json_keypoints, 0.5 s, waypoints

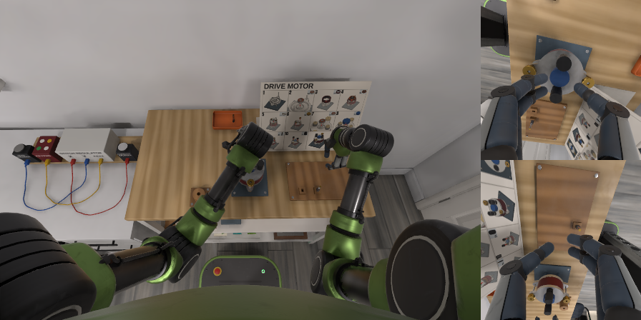R 477 -313 1041, 0 0 -100, -98 -22 0, 20, tips 0 -19 145, 12 18 146, -12 18 147. L 488 -28 1030, -1 0 -100, 99 13 -1, 40, tips 0 29 145, 12 -28 146, -12 -28 146. Base. Head 0 62. Camera 97 -1 1755, 47 0 -88, 0 -100 0
{"right": {"points": [477.7, -313.4, 1161.4, 496.9, -309.1, 1041.4, 457.7, -317.8, 1041.5], "thumb": [0.0, -19.2, 145.2], "index": [11.5, 17.9, 146.5], "middle": [-11.5, 18.1, 146.9]}, "left": {"points": [489.2, -28.3, 1149.8, 518.0, -23.9, 1029.6, 458.8, -31.7, 1030.0], "thumb": [0.0, 29.0, 145.2], "index": [11.5, -27.7, 146.0], "middle": [-11.5, -27.8, 146.4]}, "base": [0.0, 0.0, 0.000], "head": [-0.001, 1.082]}

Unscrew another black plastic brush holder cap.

{"right": {"points": [477.8, -313.3, 1161.5, 496.9, -309.0, 1041.4, 457.8, -317.7, 1041.5], "index": [11.5, 17.4, 146.1], "middle": [-11.5, 18.7, 146.9]}, "left": {"points": [489.4, -72.4, 1137.4, 518.6, -78.3, 1017.3, 459.3, -66.8, 1017.5], "thumb": [0.0, 29.1, 145.2], "index": [11.5, -27.8, 146.0], "middle": [-11.5, -27.9, 146.3]}, "base": [0.0, 0.1, 0.000]}
